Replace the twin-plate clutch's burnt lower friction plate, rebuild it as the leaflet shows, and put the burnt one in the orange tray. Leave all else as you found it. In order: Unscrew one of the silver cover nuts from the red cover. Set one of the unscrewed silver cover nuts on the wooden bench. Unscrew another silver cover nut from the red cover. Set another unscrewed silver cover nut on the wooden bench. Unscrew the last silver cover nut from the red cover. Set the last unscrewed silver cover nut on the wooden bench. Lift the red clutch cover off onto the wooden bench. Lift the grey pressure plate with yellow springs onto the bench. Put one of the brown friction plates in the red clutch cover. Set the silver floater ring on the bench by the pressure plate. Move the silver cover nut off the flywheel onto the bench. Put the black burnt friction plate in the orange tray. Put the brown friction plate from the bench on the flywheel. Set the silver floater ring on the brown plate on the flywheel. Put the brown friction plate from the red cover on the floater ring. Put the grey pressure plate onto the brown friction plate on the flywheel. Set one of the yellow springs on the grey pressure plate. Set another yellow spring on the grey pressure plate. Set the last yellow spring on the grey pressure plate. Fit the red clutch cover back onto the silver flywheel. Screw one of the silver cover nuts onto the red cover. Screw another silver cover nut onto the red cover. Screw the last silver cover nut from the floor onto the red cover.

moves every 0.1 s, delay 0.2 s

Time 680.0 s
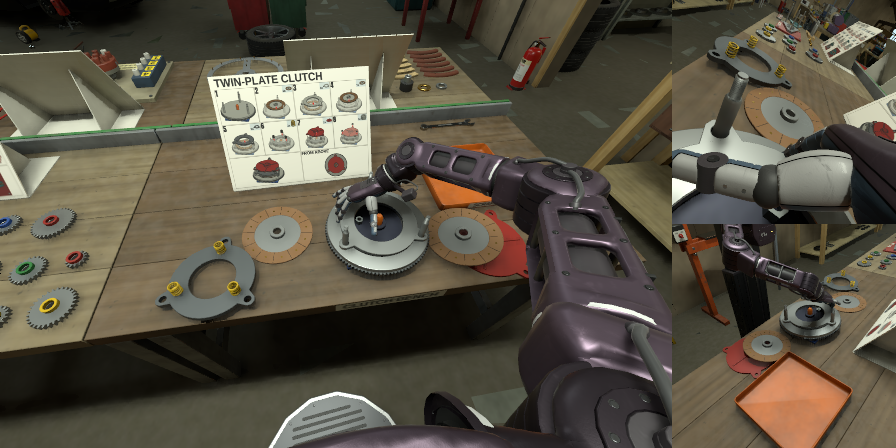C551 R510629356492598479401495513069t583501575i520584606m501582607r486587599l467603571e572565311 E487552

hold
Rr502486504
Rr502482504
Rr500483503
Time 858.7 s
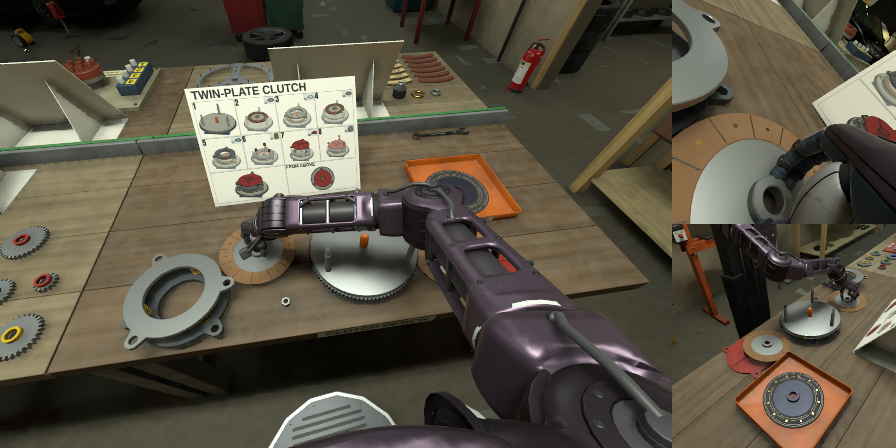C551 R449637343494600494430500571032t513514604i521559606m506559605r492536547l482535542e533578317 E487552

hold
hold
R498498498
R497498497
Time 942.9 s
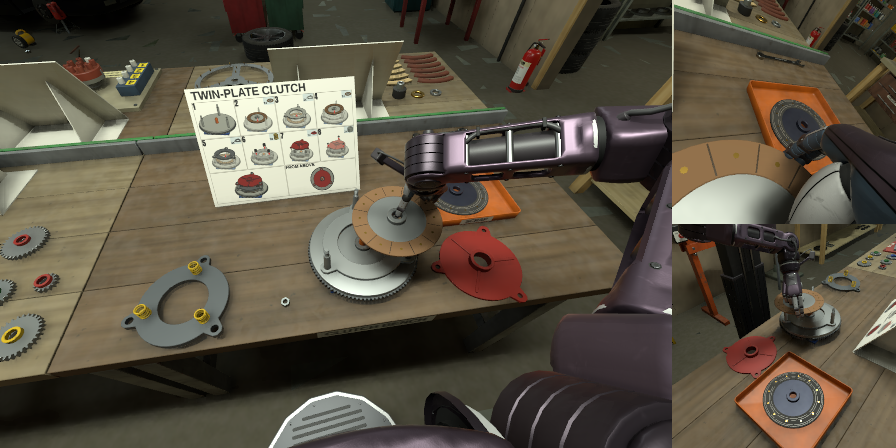C551 R535606349484599503566509574073t513498604i520584605m505583605r491536547l482535543e585537302 E487552

R483499499e485495509
R483500498499501500500e484495509
R484500498e483493509
R485499498e485493508
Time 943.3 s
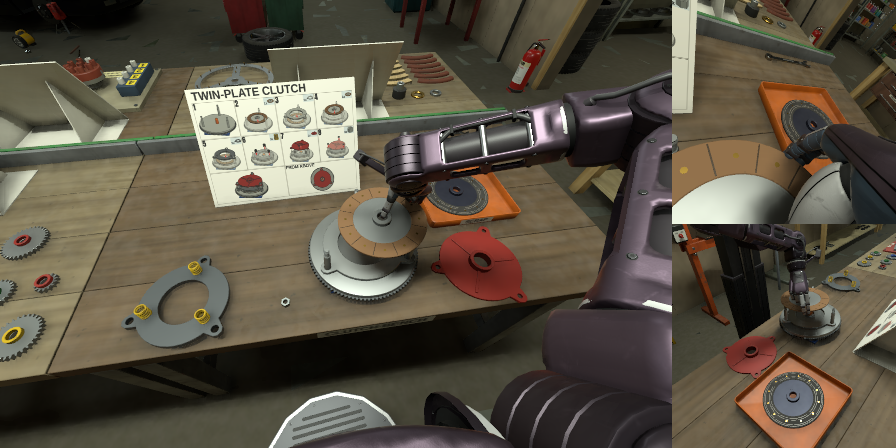C551 R527606349484599502567509574073t513498604i520584605m505583605r491536547l482535543e576533308 E487552

R488500499500500501500e489496505
R490500499
R492500499
R493499498
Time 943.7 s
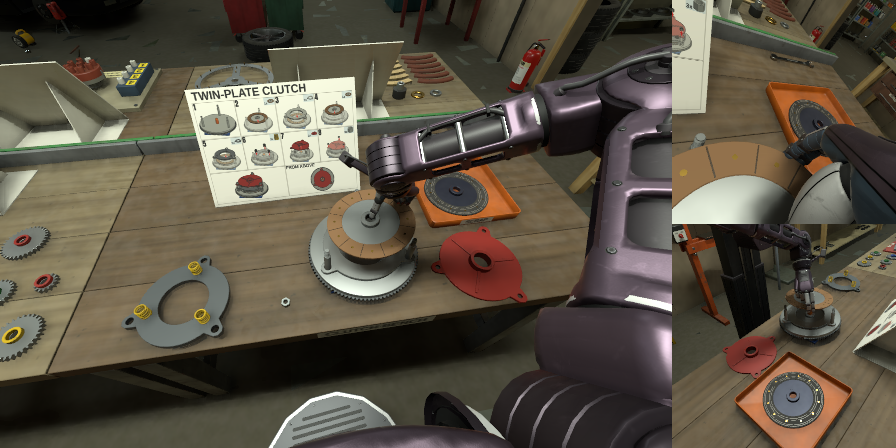C551 R523607349484599503567509574073t514498604i520584605m505582605r491536547l482535543e571531311 E487552

R495499498
hold
hold
hold
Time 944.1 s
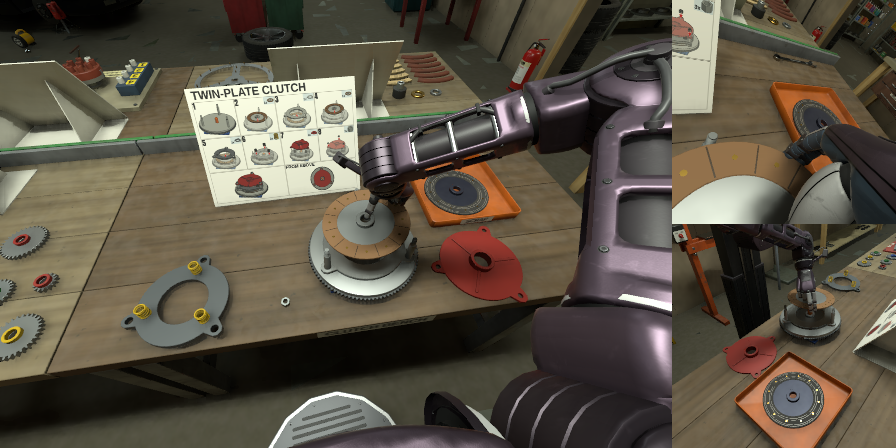C551 R520608349484599503567509574073t514498604i520584605m505582605r491536547l482535543e569531312 E487552

Rt500523500
hold
R500498498
hold
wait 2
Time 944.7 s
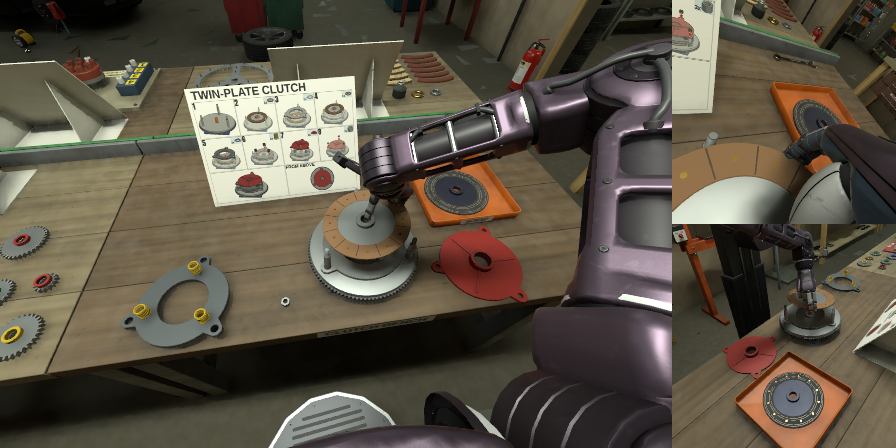C551 R520608349484599503567509574073t512498604i520584605m505582605r491536547l482535543e569531312 E487552

R499499498
R499502498
R500505498500500502500
R500508498500500503500t503523500
R501510497499500504500
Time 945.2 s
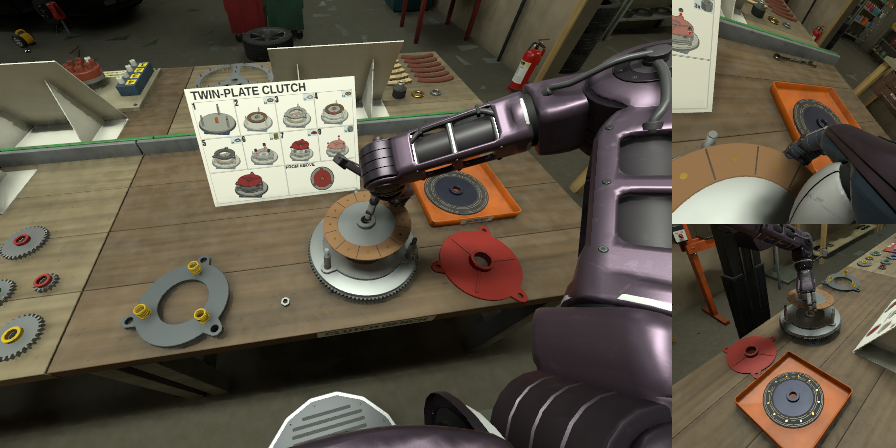C551 R520609349483599503567509574073t512498604i520584605m505582605r491536547l482535543e569532312 E487552

R501511497499500504500
R500512499500500504500
R500512500500500503500
R500511499500500503500
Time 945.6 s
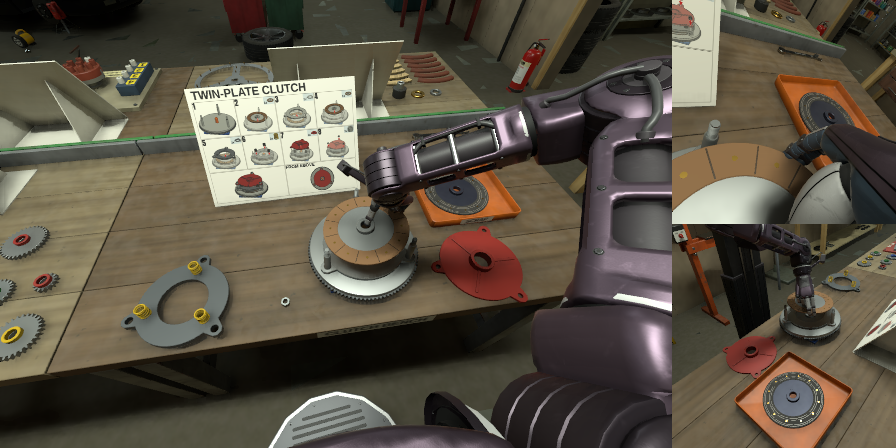C551 R521613349479598503566512574073t513498604i520584605m505582605r491536547l482535543e571535312 E487552

R500509498e499504501
R499506498
R499504498
R499503498500500501500
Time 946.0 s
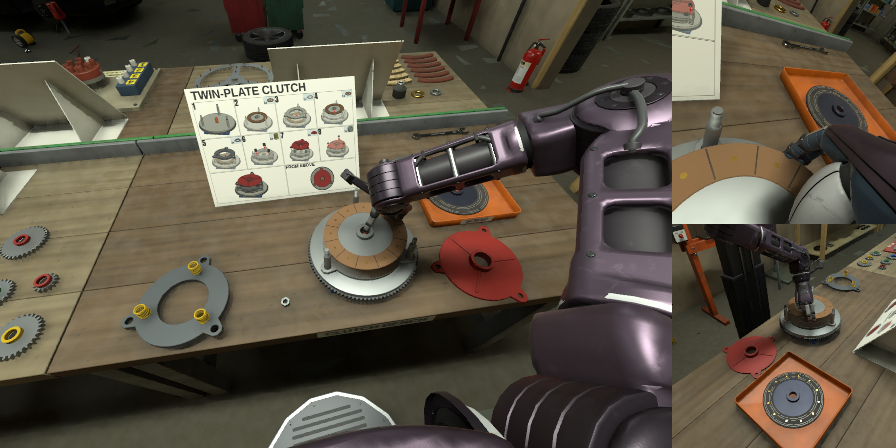C551 R521620349476597503566514574073t513498604i520584605m505582605r491536547l482535543e570539313 E487552

R500502499
hold
hold
hold
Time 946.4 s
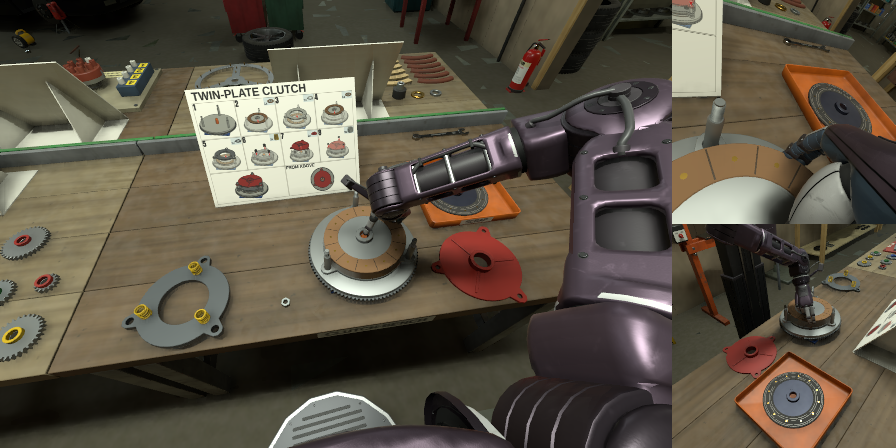C551 R521622349476597504566514574073t513498604i520584605m505582605r491536547l482535543e571540313 E487552

R499499499
R500500500
R500500500
hold
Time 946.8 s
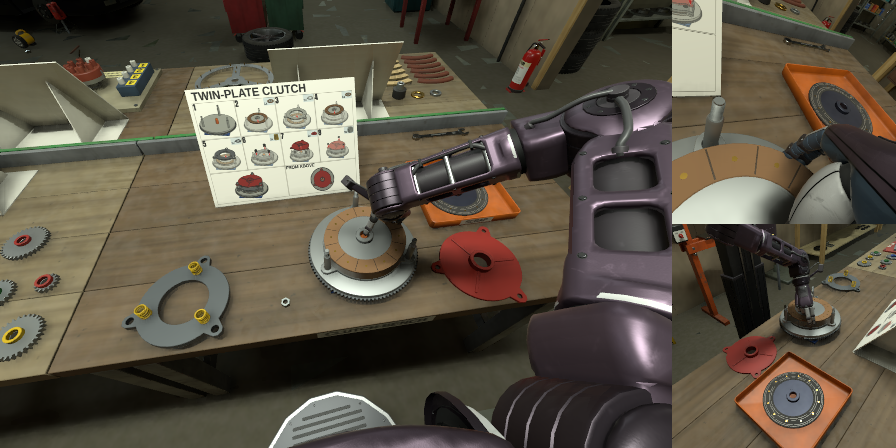C551 R521622349475597504566514574073t513498604i520584605m505582605r491536547l482535543e570541313 E487552

R499499499
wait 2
R500500499t502517501i499489502m500494501
Rt501506501i500496501m500498500
R501500500t500499500i500501500m500501500
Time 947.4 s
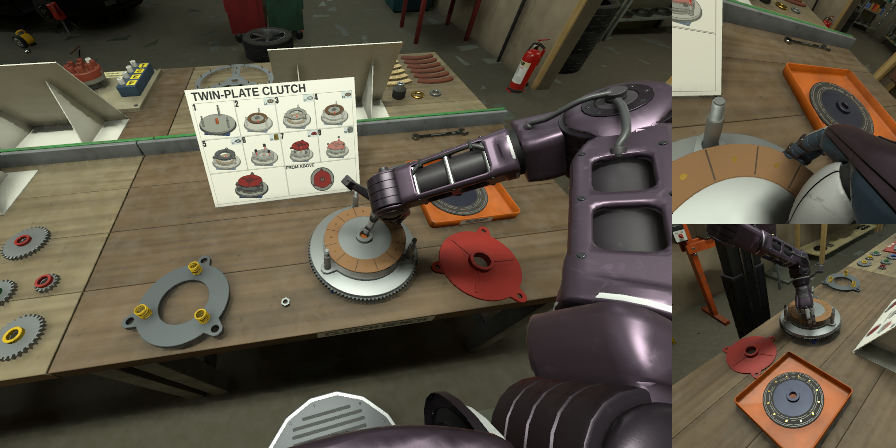C551 R521623350475597504566514574073t513498604i520584605m505582605r491536547l482535543e571541313 E487552

R501499501t500497500i500503500m500503500
Rt499495500i500506499m500505500
R499498499t500493499m500506500r500499504l500499503
R499498499t500495499r500499503
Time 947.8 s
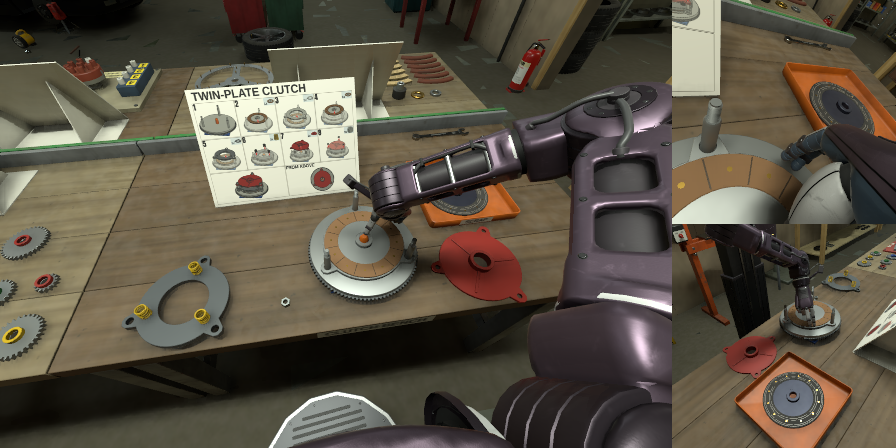C551 R522623350475597503566515574080t513494604i520588605m505585605r491536547l482535543e571541313 E487552

Rm500502500r500498505l501498505
R500499499i500501500r500500503l500500503
Rr500501503
Rr500500502l500500501
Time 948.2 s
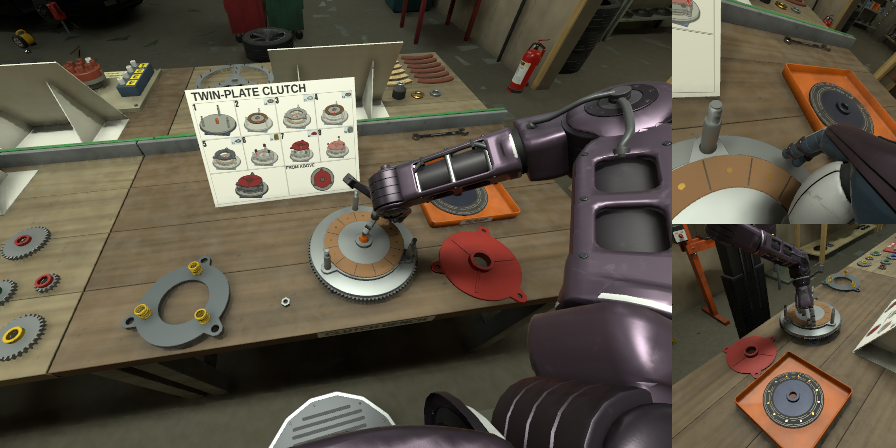C551 R522622350475597503566515574081t513489603i520588605m505590605r491534551l482533547e571541313 E487552

Rl500500501
hold
R499496499r500500501l500500501
R500491500r500499502l501499501
R500486500500498499500
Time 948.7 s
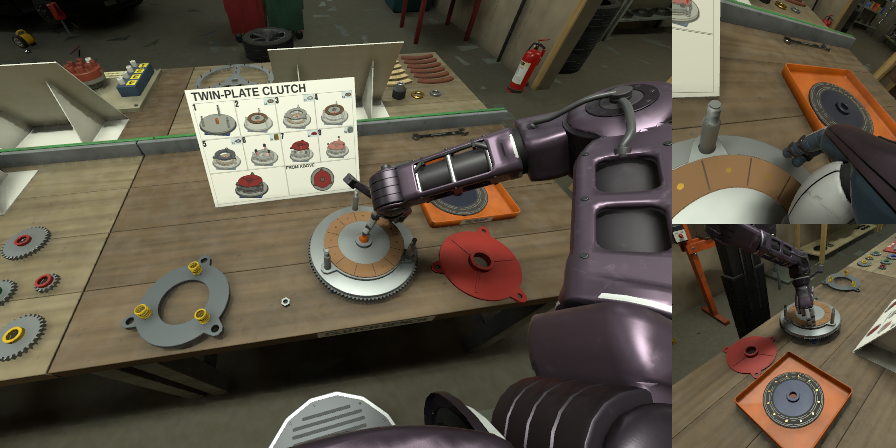C551 R522622350475597503566514574081t513489603i520589604m505590605r492534554l481534549e571541313 E487552

R499483500500495499500
R497482499500492499500
R495481498500490499500
R492480497499488499500e504486494
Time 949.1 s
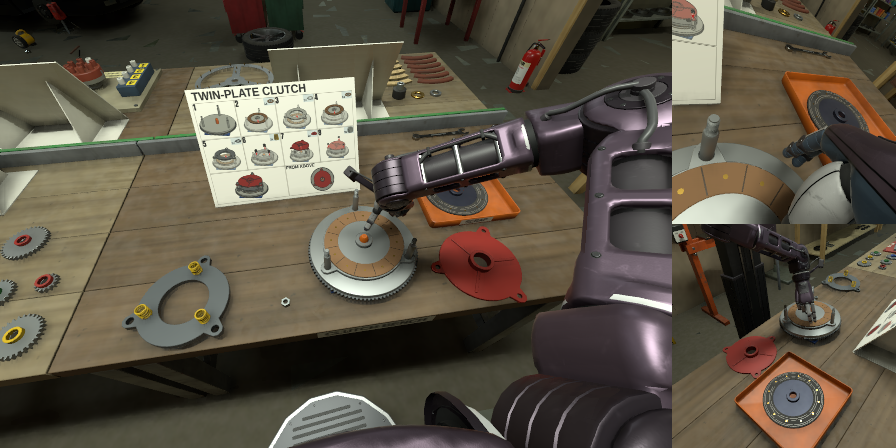C551 R522616351476597502563514577081t513489603i520589604m505590605r492533556l482533550e573538312 E487552

R489480496499486499500e502485495
R485482495499484499500
R481484493500483499500
R478488491500483498500e497500501
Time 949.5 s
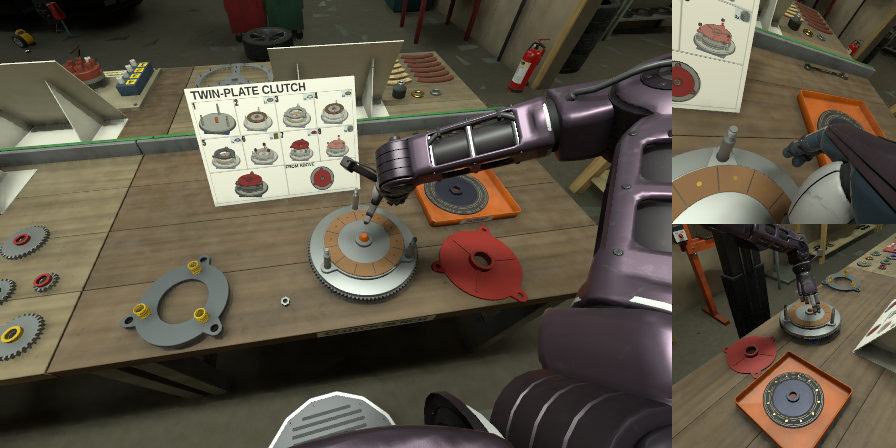C551 R518607349478597496545514588081t513489603i520589604m505590605r492533556l482533550e574531310 E487552

R475492490499483498500e494503504
R473496489499483498500
R471497489500483499500
R470499489500483499500
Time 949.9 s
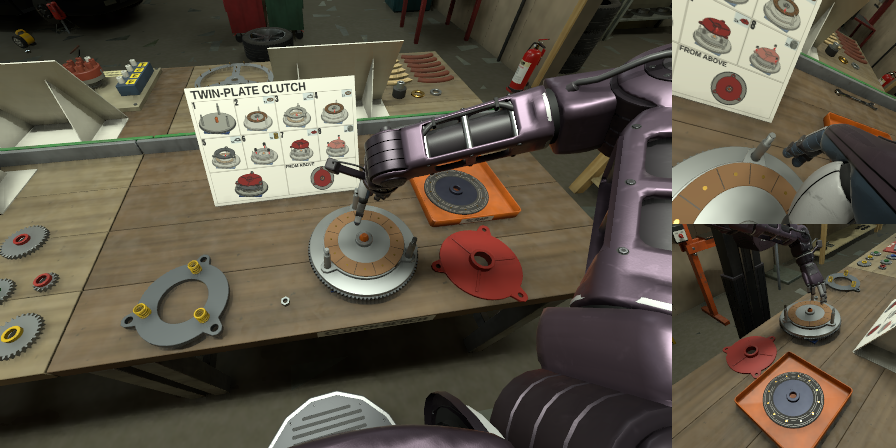C551 R508604345482598490523514596081t513489603i520589604m505590605r492533556l482533550e571531311 E487552

R470499489500483499500
R470500488500483498500e480495508
R469500487500483499500e479495508
R467499487500483499500e478496507
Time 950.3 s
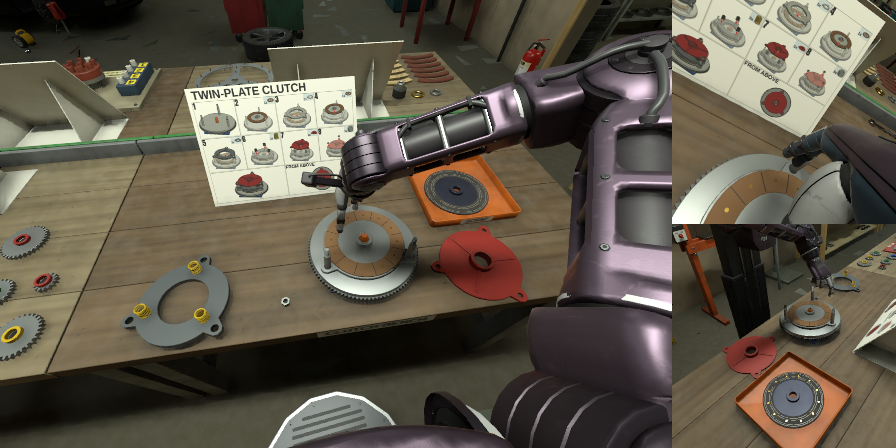C551 R496604341487598486499514599081t513489603i520589604m505590605r492533556l482533550e564530315 E487552

R466499487501482499500e477498507
R466499487501482499500e476498506
R467499487501483498500
R467499486501483498500
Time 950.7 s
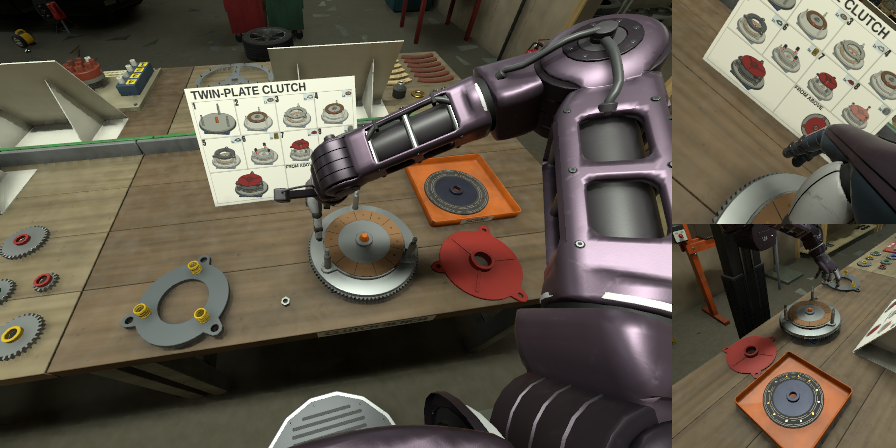C551 R483603336493599485475513596081t513489603i520589604m505590605r492533556l482533550e554528318 E487552

R467499485501483499500
R467500485500483499500
R468500486501483499500e474498503
R467499486501483499500e473497501
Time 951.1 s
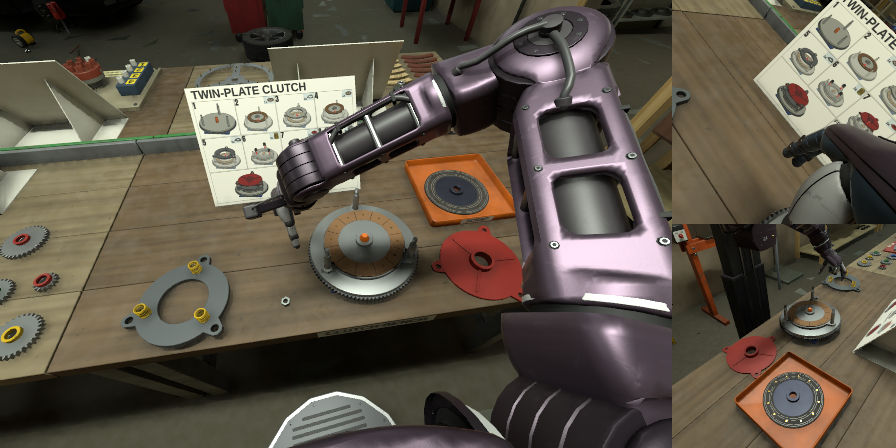C551 R470603331499599484452513587081t513489603i520589604m505590605r492533556l482533550e543528320 E487552

R467499486501483499500e473498500
R468500486501483499500e474501500
R469501487502483500500e475501500
R469503486502483500500
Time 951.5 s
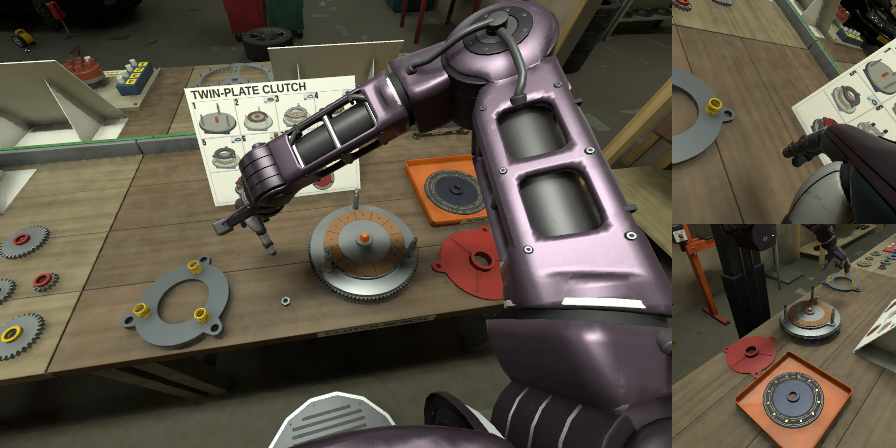C551 R457603326505599486433513573081t513489603i520589604m505590605r492533556l482533550e532527320 E487552

R469506487502483500500
R470508487501483499500
R471509487501483499500
R472509486502482500500
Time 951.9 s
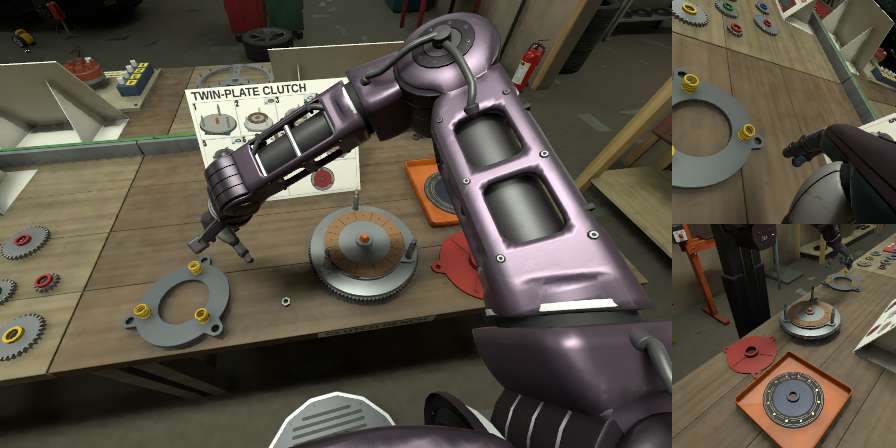C551 R446606322508599489419512557081t513489603i520589604m505590605r492533556l482533550e524529320 E487552

R473511487502483500500
R474512488502483500500
R476512489502483500500e481520497
R478513490502483501500e486526499
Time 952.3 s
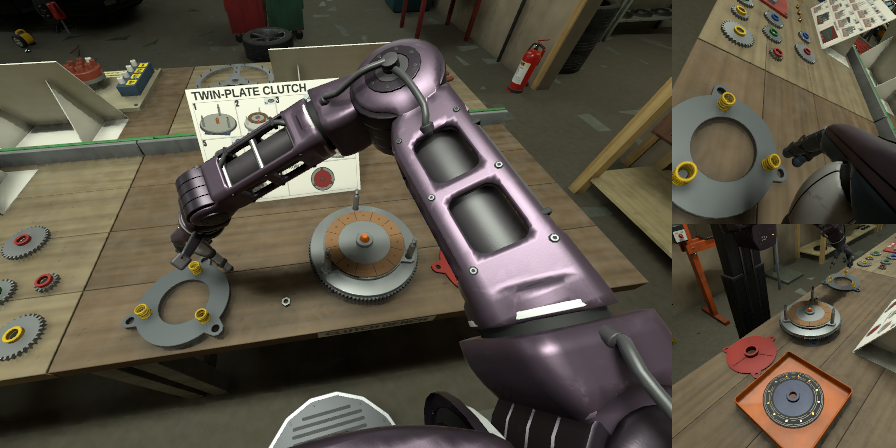C551 R433611316511599495406513533081t513489603i520589604m505590605r492533556l482533550e511535319 E487552

R480514491502483501500e488530499
R482516492502483501500e489531498
R485518492502483500500
R488518494502483500500e494532496
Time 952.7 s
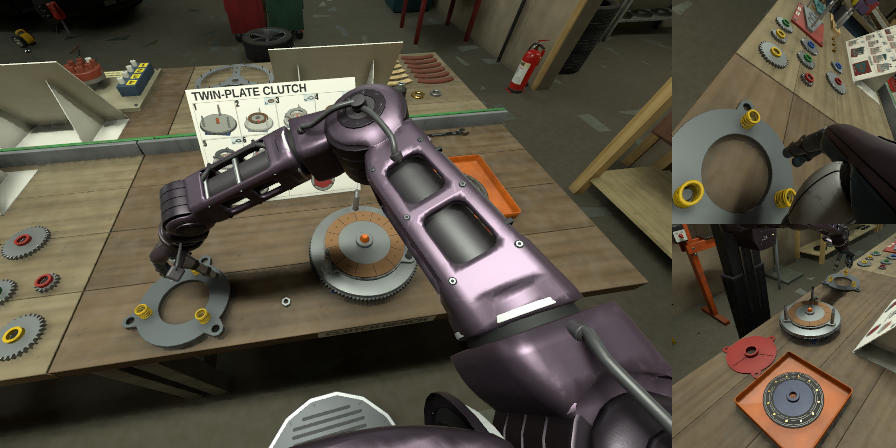C551 R425616313512599500401512509081t513489603i520589604m505590605r492533556l482533550e505547318 E487552

R491518495502484501500e496535496
R494518496502486501500e499533496
R496517497502488501500e498528495
R497516498501491500500e499524495
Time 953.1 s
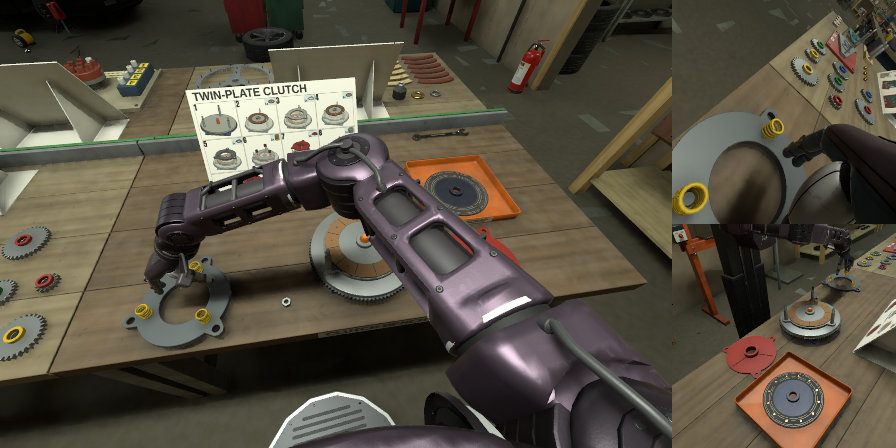C551 R421624311511599505401511487081t513489603i520589604m505590605r492533556l482533550e503560316 E487552

R498515499501494500500e499520495
R499512499e500514496
hold
R500501499
